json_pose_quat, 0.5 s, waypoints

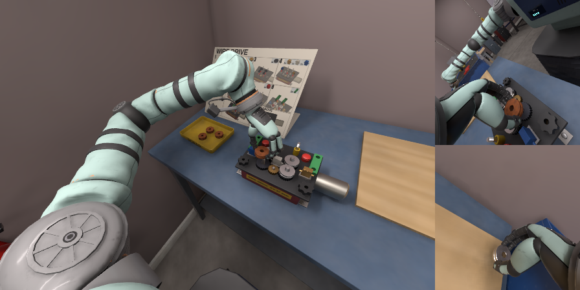R 742 -426 43, 0 0 -100, 93 -36 0, 29, tips 13 18 104, 20 59 105, 5 60 105. L 456 128 119, 1 0 -100, 18 98 0, 29, tips 13 -18 104, 20 -60 105, 5 -59 105. Base. Camera 192 49 415, 54 47 -70, 55 -83 -14
{"right": {"position": [0.742, -0.426, 0.043], "rotation": [0.002, -0.826, -0.564, -0.001], "gripper": 0.029, "thumb": [0.013, 0.018, 0.104], "index": [0.020, 0.059, 0.105], "middle": [0.005, 0.060, 0.105]}, "left": {"position": [0.456, 0.128, 0.119], "rotation": [0.003, 0.090, 0.996, 0.001], "gripper": 0.029, "thumb": [0.013, -0.018, 0.104], "index": [0.020, -0.060, 0.105], "middle": [0.005, -0.059, 0.105]}, "base": [0.000, 0.000, 0.000]}

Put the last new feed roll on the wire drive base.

{"right": {"position": [0.674, -0.297, 0.112], "rotation": [0.000, -0.647, -0.762, 0.000], "gripper": 0.014, "thumb": [0.015, 0.037, 0.099], "index": [0.019, 0.049, 0.103], "middle": [0.005, 0.051, 0.102]}, "left": {"position": [0.497, 0.290, 0.105], "rotation": [-0.001, -0.184, 0.983, 0.001], "gripper": 0.014, "thumb": [0.014, -0.038, 0.099], "index": [0.019, -0.048, 0.102], "middle": [0.005, -0.049, 0.102]}}
